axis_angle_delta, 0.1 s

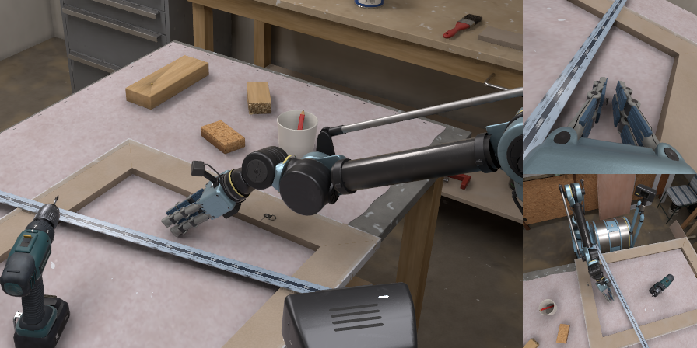R 147 829 31, -26 71 -65, 94 35 0, 19. Camera -874 -54 1044, 69 46 -55, 56 -83 1

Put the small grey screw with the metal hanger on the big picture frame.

position: 0.0 0.1 -0.2; rotation: -0.36 0.79 0.49 0.1
